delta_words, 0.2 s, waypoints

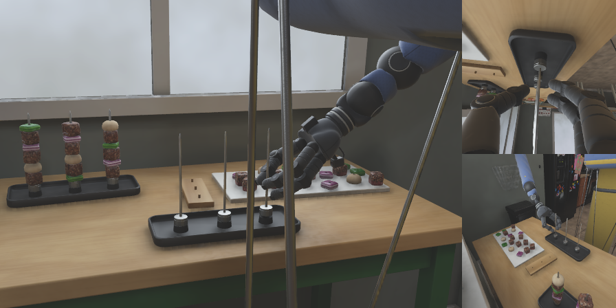R 86 319 970, -75 62 -23, 30 1 -95, 34, tips 0 -29 177, 15 28 178, -15 27 178. Camera 414, 0 26 97, 100 -2 0

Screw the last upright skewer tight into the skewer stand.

R left 1 down 6 away 1 tipaway 3 ccw 13 tipright 7 close 1t500501500i500500500
